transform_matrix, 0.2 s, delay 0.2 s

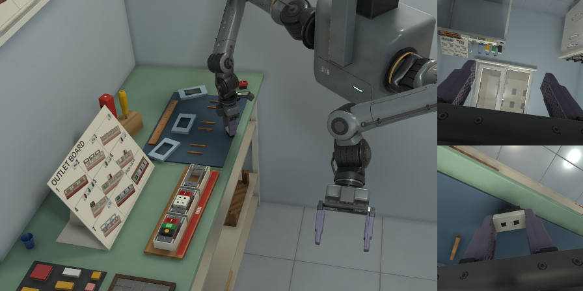R 174 -488 41, 0 0 -100, 22 98 0, 42. L 511 431 420, 66 56 -50, -64 77 0, 94. Base. Camera 1185 1031 1403, -42 -66 -62, -82 57 -7
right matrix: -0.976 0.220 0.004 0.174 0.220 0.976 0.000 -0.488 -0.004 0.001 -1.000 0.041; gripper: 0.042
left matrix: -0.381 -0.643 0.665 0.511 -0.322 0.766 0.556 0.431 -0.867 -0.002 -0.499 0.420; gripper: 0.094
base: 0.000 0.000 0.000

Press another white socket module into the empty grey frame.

right matrix: -0.976 0.220 0.005 0.174 0.220 0.976 -0.001 -0.488 -0.005 0.000 -1.000 0.050; gripper: 0.032
